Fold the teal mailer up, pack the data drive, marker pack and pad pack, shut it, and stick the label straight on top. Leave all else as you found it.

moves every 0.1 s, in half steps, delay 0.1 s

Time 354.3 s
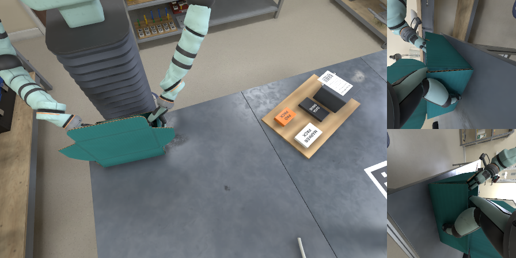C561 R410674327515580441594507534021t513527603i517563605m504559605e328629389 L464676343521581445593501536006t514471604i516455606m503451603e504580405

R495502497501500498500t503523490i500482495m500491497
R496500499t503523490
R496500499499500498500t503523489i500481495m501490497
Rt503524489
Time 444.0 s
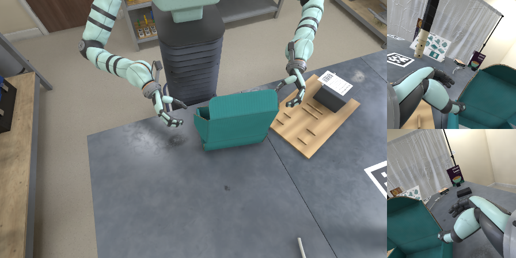C561 R488638340591536481480499402045t513510604i518568605m503568605e396636418 L576639357423534446443501582046t513490604i518432606m504431605e619616469

R499486465502484506500 L530482465505518495500
R507486465500484506500 L522484465505518495500
R511486464502486506500 L510484462502518493500
R515486465502486506500 L502484460502516493500
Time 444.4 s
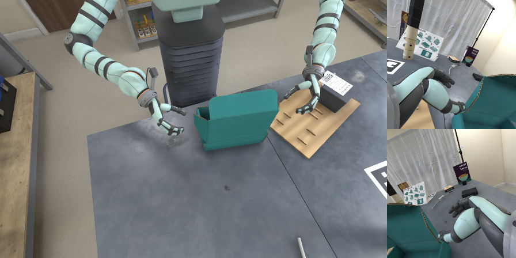C561 R489636332591540492492499400045t513510604i518568605m503568605e393622407 L581636349417538459455501590046t513490604i518432606m504431605e621597457

R516488469501488504500 L492488463505516495500
R516492475501492504500e523446461 L485492467505514495500
R520494480499494504500 L480494470503510495500
R522494484499496502500 L476494473501508496500
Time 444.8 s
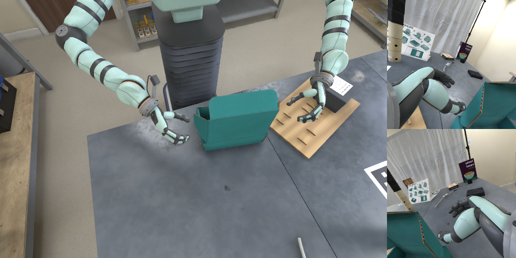C561 R493634325590543500500500400045t513510604i518568605m503568605e397608397 L580634340415542469466500594046t513490604i518432606m504431605e616588444

R525494487501496502500 L474496474501506498500
R526494489501496502500 L473496476501504498500
R515496494 L482496488499502498500
L494496500
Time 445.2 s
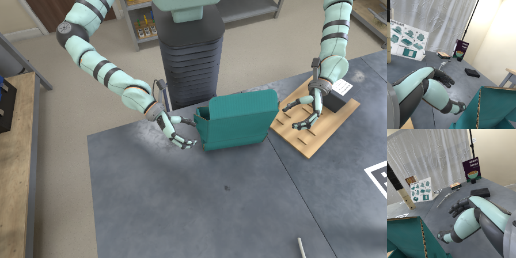C561 R498634321590544502503500400045t513510604i518568605m503568605e403603392 L574634334414544474471500596046t513490604i518432606m504431605e610587436

hold
hold
hold
hold
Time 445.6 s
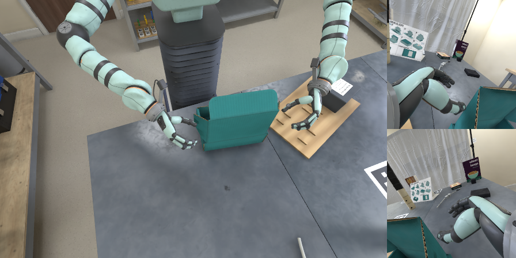C561 R498634321590544502503500400045t513510604i518568605m503568605e404602392 L574634334414544474471500596046t513490604i518432606m504431605e610587435

R501500504 L500498500
R503500505 L501500502
L499498502
hold
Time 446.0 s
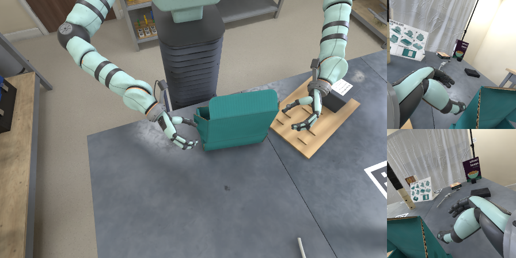C561 R499635321590544502503500400045t513510604i518568605m503568605e404603392 L574634334414544474471500596046t513490604i518432606m504431605e610587435

hold
hold
R503496510500496500500 L494496508500504500500
R504494515500492500500 L487496514500508500500
R507494517500492500500 L487496514500508500500
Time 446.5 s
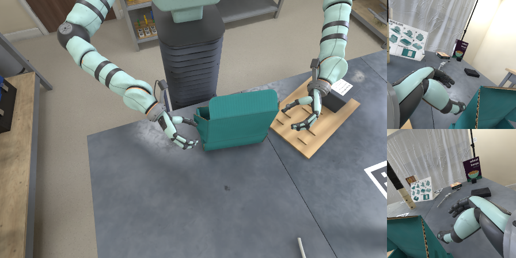C561 R499635322590544504504500400045t513510604i518568605m503568605e404602391 L574634335414544475472500596046t513490604i518432606m504431605e610587435

R509496516500492500500 L486496510500508500500
R512498515500490500500 L488496508500510500500
R511496511500490500500 L487498506500510500500
R509496510500490500500 L487498506500510500500
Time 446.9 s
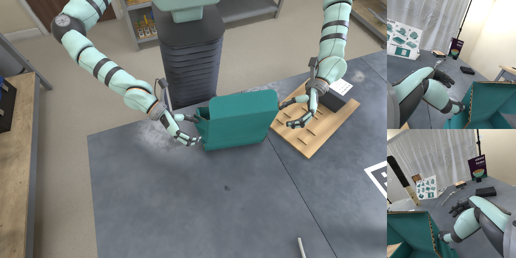C561 R501634325589544510511500401045t513510604i518568605m503568605e405594389 L571634337412544481478500598046t513490604i518432606m504431605e609586435

R509496510501490502500 L488496503500510500500
R511494510501490502500 L488496503500512500500
R510496508500488500500 L486496504500512500500
R510498508500488500500t501499501 L486496504500510500500
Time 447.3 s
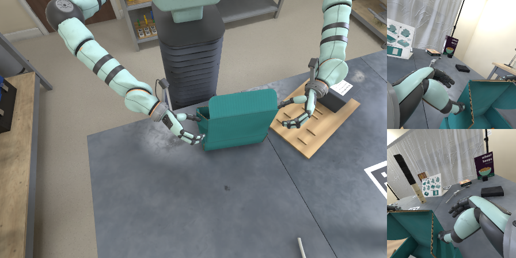C561 R503634326588544516518500402045t512511604i518568605m503568605e412582385 L569634337411544488487499599046t512490604i518432606m504431605e607587432

R512498507501488502500 L488496501500510500500
R513496509500490500500 L488496501500512500500
R512496507500490500500 L488496501500510500500
R512496507500490500500 L486496502500510500500t502500500
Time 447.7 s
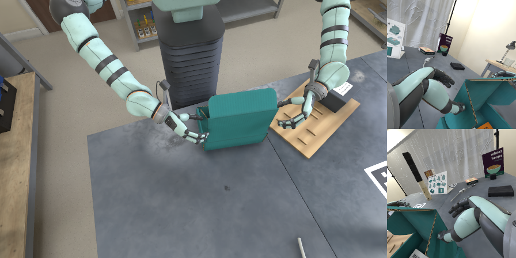C561 R505634327587544524527500404046t512510605i518568605m503568605e418577384 L566634337410544496496499600046t512490604i518432606m504431605e605587429

R512498507500490500500 L488496501500510500500
R512498507500490500500 L488496501498508501500
R512496505500492500500 L488496501498508501500
R512496505500492500500t502500500 L486496502500508500500
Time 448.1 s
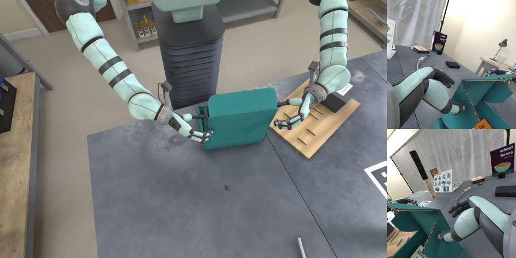C561 R508634328584544532535500406046t512510605i518568605m503568605e423576383 L564634337410544503503500600046t512491604i518432606m504431605e601588427

R512498505500494500500t502500499 L486496502500508500500t502499501
R507498504500496500500
hold
R501496504t502501500
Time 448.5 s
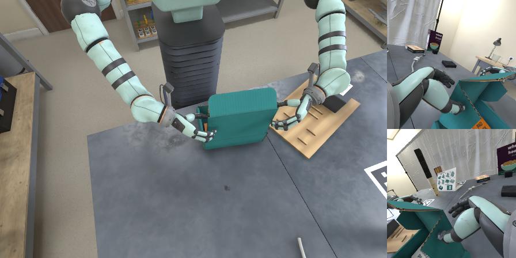C561 R510634329582544536540501408046t512509604i518568605m503568605e426576382 L562634337410543508509500600047t512491605i518432606m504431605e599589424

hold
R499496504t501504500i499497501m500497500 L495498505t501498500i500503500m500503500
R498496509498502501500t501506501i499495501m500495500 L496498509t500497499i500505500m500505500
R497498511t501506500m500495500 L495500514i500505500
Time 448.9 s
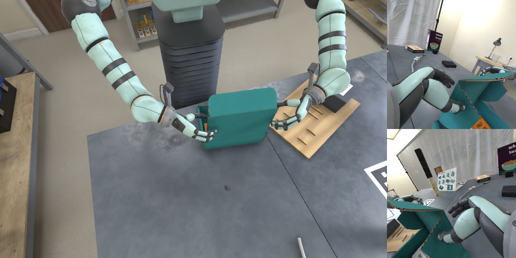C561 R510634329582544536540501408046t512509604i518568605m503568605e426576382 L562634337410543508509500600045t513490605i518432606m504432605e599589425

R497498511i500497500 L495500514t500496500m500504500
R499498511t501506499i500496499m500498499 L499498511t501498500i500502500m500501500
R501500510t501513498i500491498m500495499 L498498509t501490499i500507499m500503500
R503500510498500501500t502517497i500488498m500494499 L494500510t502482496i500512497m500506498
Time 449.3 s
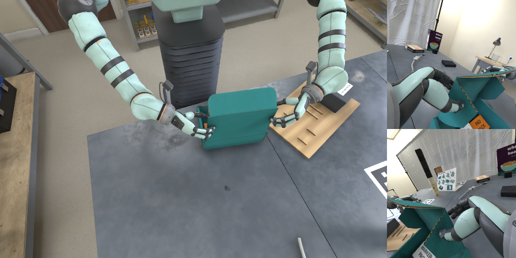C561 R509634331582544536540500408035t512515604i517562605m503563605e424576382 L561635339410543508508500600037t512486604i517437606m504437605e601589426

R501502512496500499500t500498501i500503501m500501501 L493502512498502499500t502481496i500511497m500507498
R499504513493500498500i500507501 L495504514496502499500t500504501i500496501m500498501
R500506515493500498500t500491502i500509501 L496504516494500500500t500510502i500492501
R500504516493500498500t501493501i500503500 L496504516491500498500t500513502i500492501
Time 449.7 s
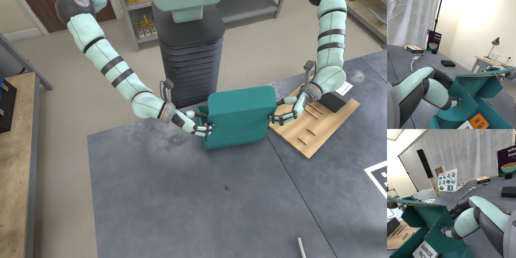C561 R509636333583545534540497408029t512519604i518560605m503561605e422577383 L561636341411544508509502600020t513475603i518443604m504442604e603589428

R496504518491500498500 L496504518491500498500t501509501
R496504518489500499500i500499500 L497504519491500498500i500499500
R496506518489500499500t501499500e488518503 L495504520489500499500i500502500
R497506519487500497500t501501500 L497506519487500499500t501500500m500501499
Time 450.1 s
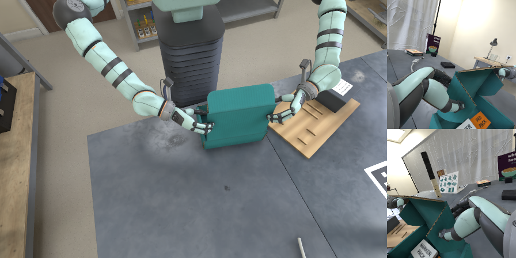C561 R509637335583546532540492409038t512513605i518563605m503563606e417581384 L561637343411546505509507599039t512488605i518435605m504437606e606590431

R499506519487500497500 L496506518485500498500t501494499i500503500m500503499
R497508519487500497500t501503500 L495508518485500498500t501486498i500506499m500505499
R497508519485500498500t500503499 L496508518487500497500t501478496i499511498m500507499e509528518
R498506517487500497500t500504499i500499499m500500499 L496506516487500497500t501478495i499513497m500507498
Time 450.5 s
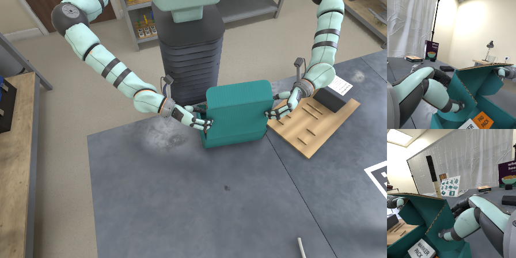C561 R508639339584548527540481410038t513512605i518563606m503563606e412587385 L560639347412547499509519598036t513486604i518437605m504438605e609593435

R498506515489500497500t500504499 L496506516487500499500t501490498i500507499m500504499
R497504511491500498500i500498499 L497506513490500501500t500497499i500506499m500504499
R500502506494500500500t500504500i500497500m500498500 Lt500502501i500504500m500502500
R501500504498500499500t500508499i500494500m500496500 Lt500503501i500502500
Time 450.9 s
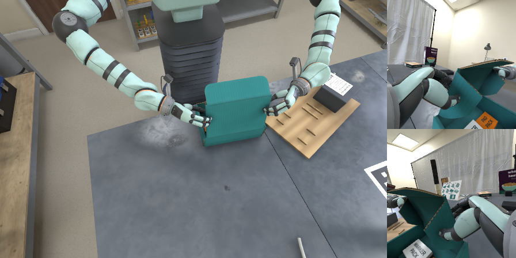C561 R508641342584549522539472412036t513515604i518564605m503563605e408593387 L560641350412548495509528596017t513472602i518442605m504443604e611598439

Rt501514498i500491499m500495499 Lt499504501i500501500m500501500
Rt501512498i500492499 Lt499504501m500500501
Rt501507499m500496499 L497498503t500504501i500499500
Rt501502500i500496500m500498500
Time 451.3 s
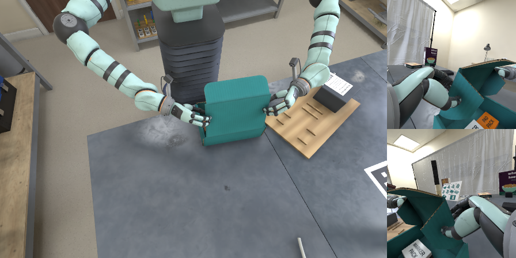C561 R508641342585549522539471413024t513523603i518559605m503559604e408593388 L560641350412548495509528596021t512477603i518442605m504443604e611598439

Rt501499501i500497500
Rt500498501i500499500m500500501 Lt501501500i500499500
Rt500498501 Lt501501500
R501500504t500498500i499500500 L499500502
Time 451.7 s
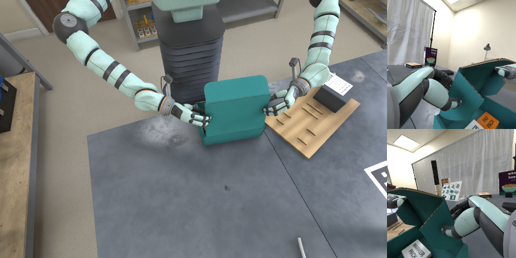C561 R508641342585549522539471413023t512522604i518558605m503558605e408593388 L560642350412548495509528596024t512479604i518441605m504443605e611598440

R501504504498500499500t501498500 L497504503498500499500m500499500
R500506506494500500500 L497504505493500498500
R500506508492500500500t501499500i501500500 L498506507491500498500
R498508509491500498500t500499500 L496508509491500498500
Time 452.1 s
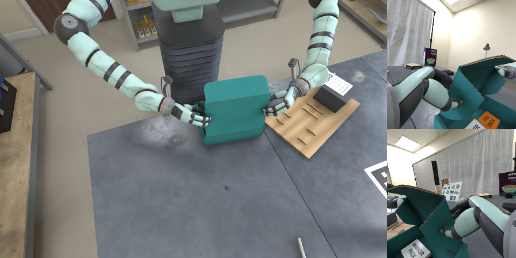C561 R508642342585549521539469413026t513520604i517560605m503558605e408595388 L559642350413549494510530595026t513480604i518440605m504442605e611599440

R499510511489500497500i500499500 L496506509489500499500t499500500
R499510511487500497500 L496508509487500499500
R499510511487500497500 L496508509487500497500
R499510511487502497500 L496508509487498497500
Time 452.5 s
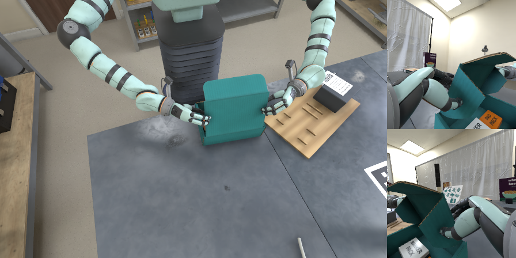C561 R507644343585549517539461416029t513519604i518561606m503559605e406600390 L559645352413549490510537592027t512481604i518440605m504441605e612603442

R501510510487502497500 L496508509487498497500
R501510510487500497500 L496508509487500497500
R499510511487500497500 L496508509487500499500
R498510509487500497500 L498508509487500499500
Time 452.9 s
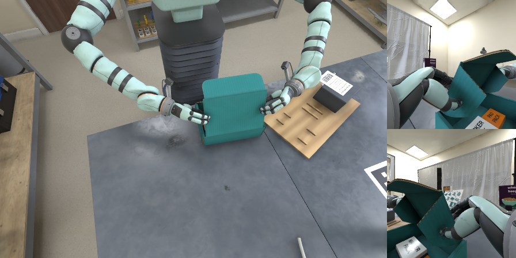C561 R507647345586549512538452420029t513518604i518561606m503559605e405606392 L559647353415550484511546588028t512481604i518440605m504441605e612607445

R500508508489500497500m500499500 L498506507489500499500
R500506508491500498500 L497506505491500498500
R500504506494500500500 L497504505493500498500
L497502505496500499500
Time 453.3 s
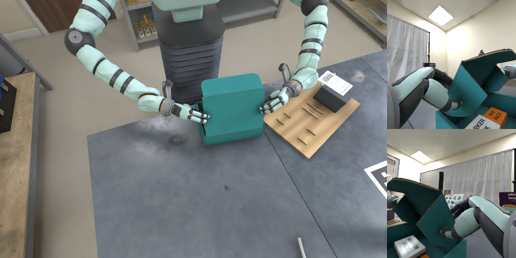C561 R507649346587548508537446424029t513518604i518560606m503559606e405610394 L559648355415549481512553584028t512481604i518440605m504441605e612611446

hold
hold
R501500502498500499500 L498500501
R501504504496500499500 L497502503498500501500
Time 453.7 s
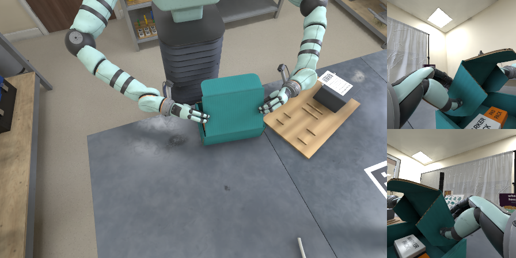C561 R507649346587548507537444426029t512518604i518560606m503559606e404610394 L559649355415549479512555583028t512481604i518440605m504441605e612612447

R500506506496500499500 L497504505494500500500
R500506506494500500500 L497504505494500500500
R500508508494500500500 L498506507493500498500
R500508508493500498500 L498506507491500498500
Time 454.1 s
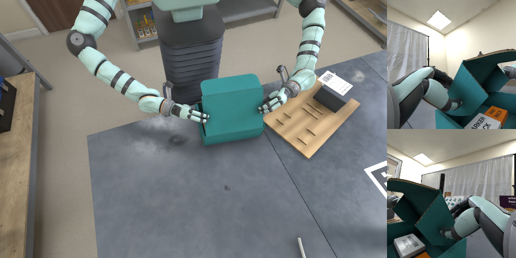C561 R507650347588548505537441428029t512518604i518560606m503560606e405612395 L559650356415549478512557581028t512481604i518440605m504441605e611614447

R500508508491500498500 L498506507492500500500
R500510508491500498500 L498506507494500500500
R500508506494500500500 L497506505493500498500
R500506506496500499500 L497504505
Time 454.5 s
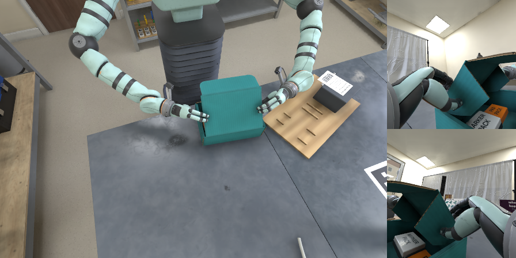C561 R507652348588547503536436432030t512518604i518560606m503560606e405615396 L558652357416548475513562577029t512481604i518440605m504441605e610616449

R500502506498500499500 L497500505498500499500
R501500504 L497498503498500501500
hold
hold
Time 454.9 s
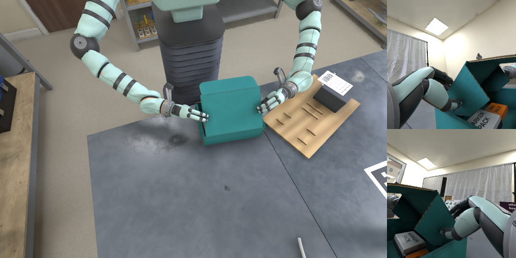C561 R507653349589546501535435433030t512518604i518560606m503560606e405616396 L558653357416548474513564576029t511482604i518440605m504441605e610617449

R497502505498494507500t501500500m500498499 L504492501t501499500
R494506508497488511500t501497501i500502500m500502500 L513488501t501500500m500501500
R494508508496484516500t501491501i500508500m500508500 L519484503t500501500i500499500m500499500
R493506506496482518500t501488500i500511499m500511499 L520480505500498500500t500501500i500498500m500497500
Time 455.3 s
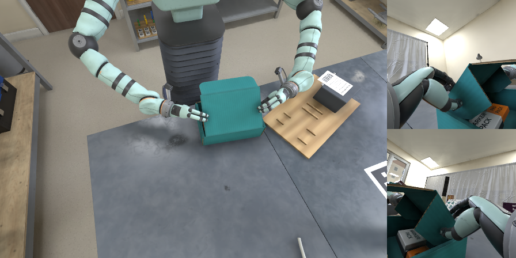C561 R506654349587549504539435435031t512518604i518561606m503561606e405613395 L559652357416548474513564576028t511482604i518440605m504441605e611616449

R492500502496482518500t501489499i500510499m500510499 L516474512505494497500t500502500i500497500m500496500
R496496499496480516500t501492499i500507499m500507499 L512468522511488495500t501507500i500493500m500491500
R498494499496482516500i500504500m500504500 L509464527511486495500t501512500i500488500m500487500
R497492497496484516500t500499500m500501500 L505462526511486495500t501513500i500488500m500487500
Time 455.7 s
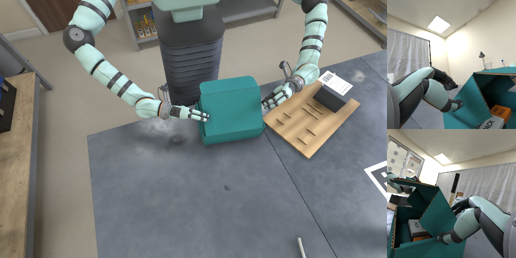C561 R504655350579560514557439445056t513506604i518575605m503574605e408604390 L564647359419551472511560579035t511484604i518437605m504437605e616612454

R497492497497488511500m500499500 L500464525512486492500t501509500
R498494499498492507500i500498500m500498500 L496464524512486492500
R498496501499496504500i500497500 L492466523515484494500
R499498502i500496500 L489470522515484494500
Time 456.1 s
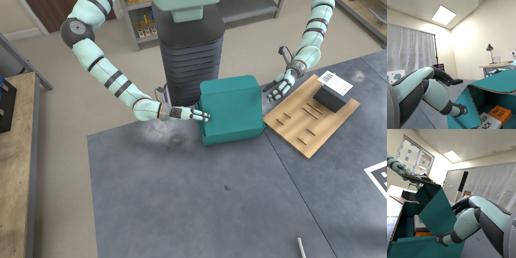C561 R504655349572567520567443452059t513504604i518578605m503575605e411597387 L564640365425558468504552585059t512496604i518425605m504424605e621604462

Ri500496501 L482470519514484492500
Ri500495501 L476472519516482491500
L467472515516480491500
Ri500494500m500498500 L460472513516482491500
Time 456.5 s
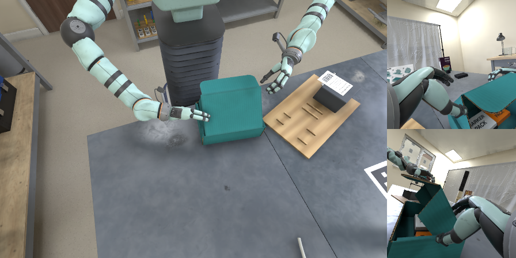C561 R504655349571568520567443452059t513505604i518577605m503575605e411597387 L561634369433566466495541591060t513497604i518425605m504424605e624598466

Rm500499500 L453476511516482491500
Ri499494500 L448480508516480490500
L448484506516482490500
Ri499494501 L447490504514484492500
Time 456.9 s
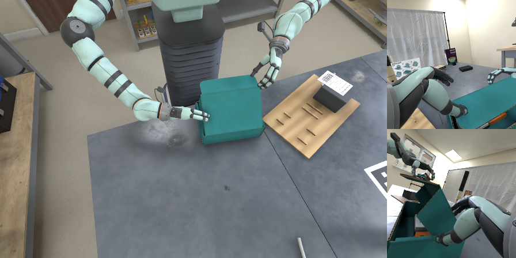C561 R504654349571568520567443452057t513505604i518575605m503574605e411597387 L551630371443574466483530594060t513497604i518425605m504424605e623597461

L447496504511488493500
L449500501507492494500
Ri500493500 L448502500507492496500
L446502500507492496500
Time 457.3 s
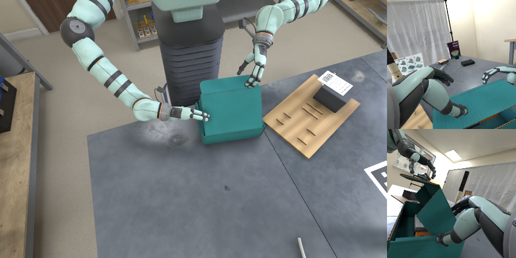C561 R504654349571567520567443452057t513504604i517575606m503573605e411597387 L540629371450580467475523594060t513497604i518425605m504424605e617601450

L446506498505494497500
L445508494505494497500
L445510494505492497500
L451510495503494497500
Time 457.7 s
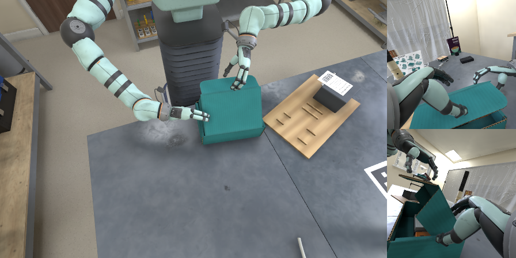C561 R504654349571567520567443452057t513504604i518574606m503573605e411597387 L528631370454583469471519594060t513497604i518425605m504424605e608606438

L470506498
hold
L499496502500500500500
hold
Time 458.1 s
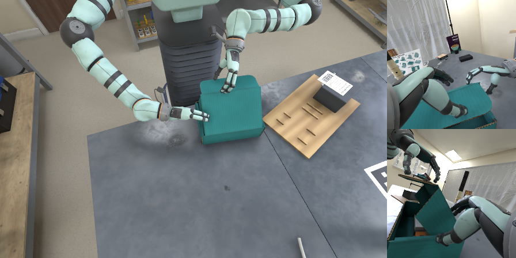C561 R503655349571567520567443452056t513504604i518572606m503573605e411597387 L521633369456584469468518593060t513497604i518425605m504424605e601610433

hold
Ri500498499 L501500504
L502502506501504502500
Ri500499500 L502502506e507494502
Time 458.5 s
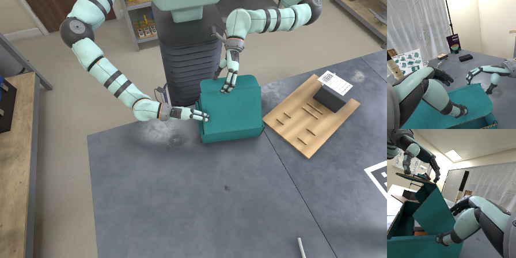C561 R503655349571568520567444452055t513504604i518571605m503574605e411597387 L521633369455584469469517593060t513497604i518425605m504424605e601610433

L501502504500504500500
Ri500499500 L501504502498502499500
Ri500499500 L498504501494500500500
Ri500500501 L498504501494500500500
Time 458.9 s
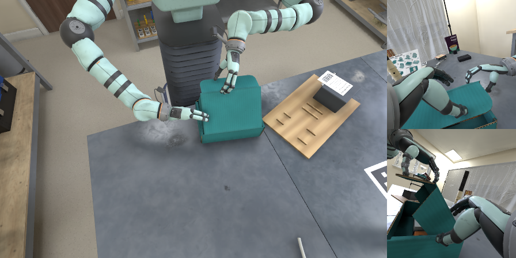C561 R503655349571568520567444452055t513505604i518571605m503573605e411597387 L521635369455584469471518594060t513497604i518425605m504424605e602609434

Ri500501500 L500504500494500500500
L500504500494500500500
L500504500494500500500
L502504499493500498500
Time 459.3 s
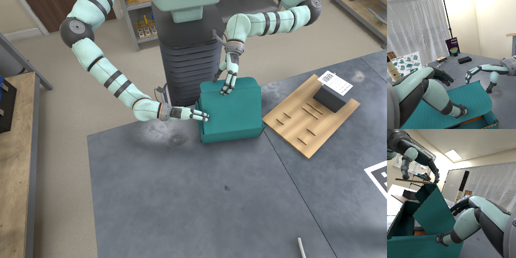C561 R503655349571568520567444452056t513505604i518572605m503573605e411597387 L521636369455582466471523593061t513498604i518425605m504424605e602612435

Ri500501500 L501506498493500498500
L501506498494500500500t499498501
L501504498492500500500
L501504498491500498500
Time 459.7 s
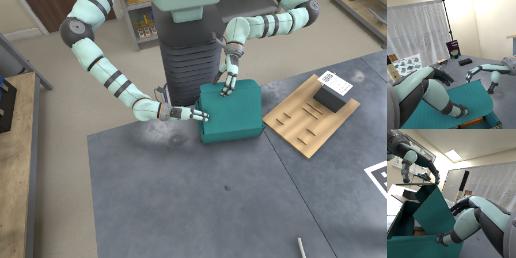C561 R503655349571568520567444452056t513505604i518573605m503573605e411597387 L521637368455581462471527592062t513499604i518425605m504424605e602614436

L499506498494500500500t499497500
L499506496494500500500
L501504496494500500500t499497500
L501502496494500500500
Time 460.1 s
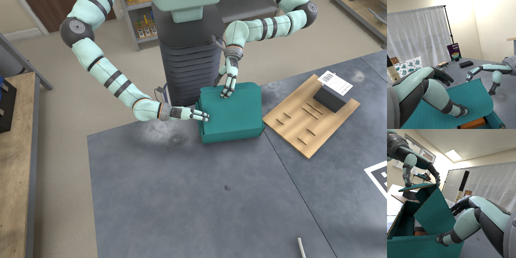C561 R504655349571568520567444452056t513505604i518574605m503573605e411597387 L521639367456579458472532590061t513498605i518425605m504424605e602616437

L501502496t498497500
L499504496496500499500t498496500
L499504498494500500500
hold
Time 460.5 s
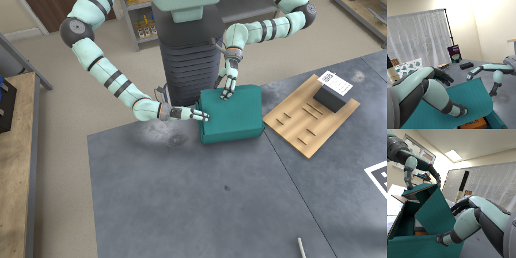C561 R504655349571568520567444452057t513505604i518574605m503573605e411597387 L521640366456578455472535589060t512497605i518425605m504424605e601617437

L502498499t499497500
hold
hold
R501498504i500499501 L499502498497498497500
R501500504 L499508496493498496500
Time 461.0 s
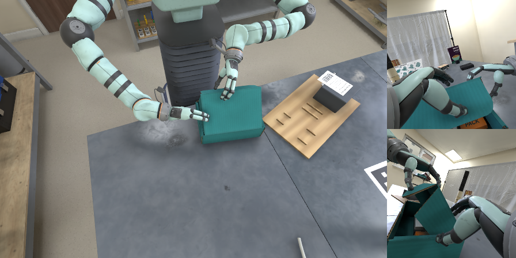C561 R503655349571568520567444452057t513505604i518574605m503573605e411597387 L522640366456577455472536589060t513497605i518425605m504424605e601618438

R500502506 L499510498493500498500
R500502508i501498500 L499512498493500498500
R500502508i501497500 L499514498491500498500
R500504508 L500514500492500500500e499508504
